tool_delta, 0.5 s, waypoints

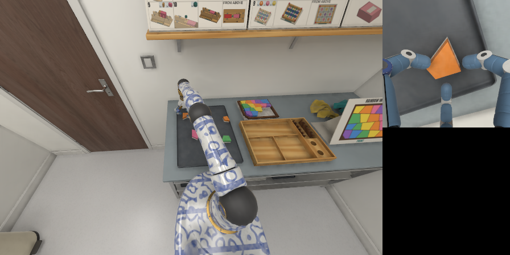R -47 709 676, 0 100 0, -59 0 81, 50, tips 0 -33 134, 28 17 134, -29 17 134. Base. Camera 745, 0 79 61, 100 0 0

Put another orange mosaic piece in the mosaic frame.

R500500512500500499499t500500500i499500499m501499499 B500500500
